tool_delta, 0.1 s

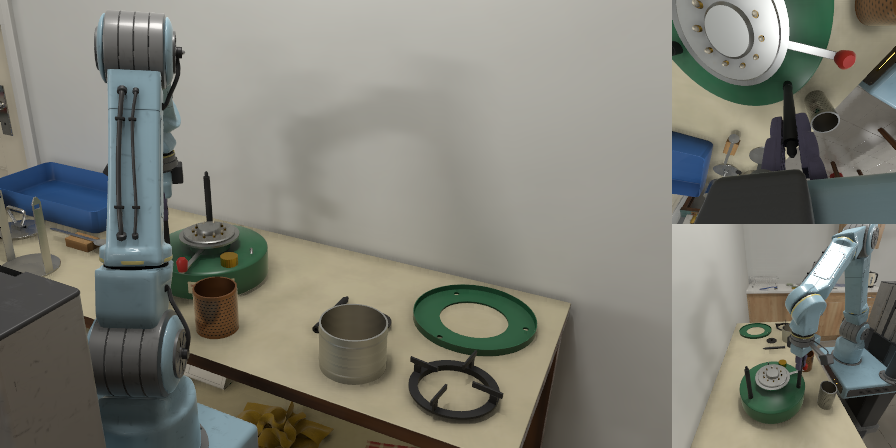R -332 498 1172, 0 100 0, 21 0 -98, 12. Camera 668, 0 41 91, 100 -1 0

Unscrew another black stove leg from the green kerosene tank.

R497501499500500446488
